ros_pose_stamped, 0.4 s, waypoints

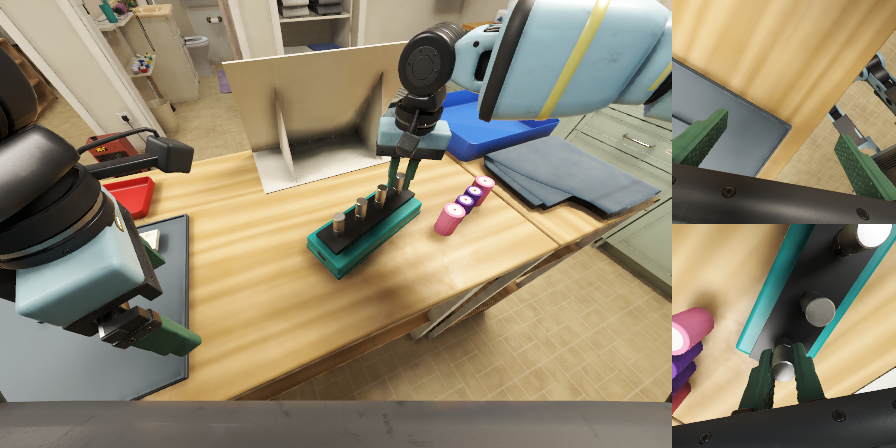R 570 -127 85, 0 0 -100, 13 99 0, 19. L 308 185 147, 0 0 -100, -75 -66 0, 110. Base. Head 0 51. Camera 216 0 385, 63 0 -77, 0 -100 0
right_pose: {position: {x: 0.5697, y: -0.1271, z: 0.0851}, orientation: {x: 0.067, y: 0.998, z: -0.001, w: 0.002}}
right_gripper: {position: 0.0189}
left_pose: {position: {x: 0.3083, y: 0.1847, z: 0.1466}, orientation: {x: -0.912, y: 0.410, z: 0.002, w: 0.000}}
left_gripper: {position: 0.1100}
base: {forward: 0.0000, left: 0.0000, turn_left: 0.000}
head: {pan: 0.000, tilt: 0.885}

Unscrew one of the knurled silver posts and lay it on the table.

right_pose: {position: {x: 0.5675, y: -0.1273, z: 0.0852}, orientation: {x: -0.377, y: 0.926, z: -0.001, w: 0.002}}
right_gripper: {position: 0.0091}
left_pose: {position: {x: 0.3074, y: 0.1844, z: 0.1468}, orientation: {x: -0.912, y: 0.410, z: 0.002, w: 0.001}}
base: {forward: -0.0001, left: 0.0000, turn_left: 0.000}
